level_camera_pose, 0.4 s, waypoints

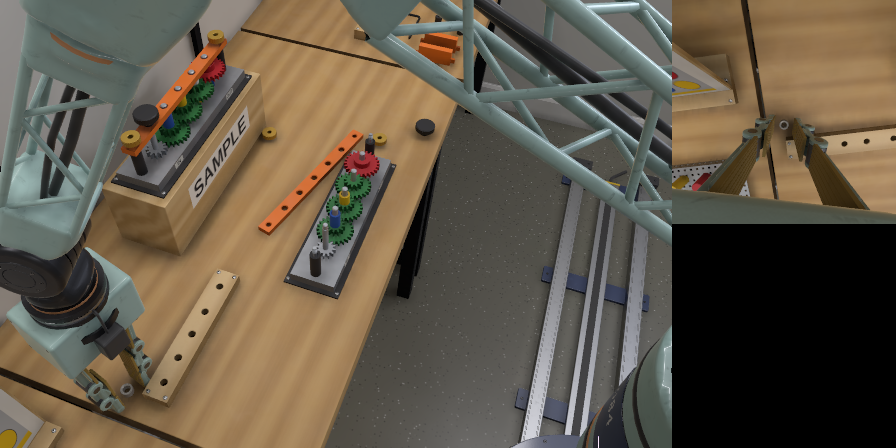R -302 852 387, 0 100 0, 58 0 81, 36. Camera 878, 0 78 62, 100 0 0
R424713347500600500558500581036

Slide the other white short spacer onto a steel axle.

R425713347500600500558500581000
